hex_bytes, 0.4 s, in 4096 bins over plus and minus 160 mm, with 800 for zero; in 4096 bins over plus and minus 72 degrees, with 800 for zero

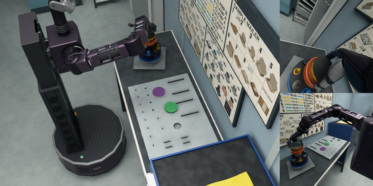R -40 1370 1529, 0 100 0, 41 0 91, 80, tips 13 -6 104, 20 86 105, 6 87 105, -8 33 55, -18 33 50. Base. Camera 1577, -5 78 62, 100 7 0

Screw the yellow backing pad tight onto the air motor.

8008008008008008001D77FA7D57FA7FF7D47FE7FF7B7800800800800800800800800800800
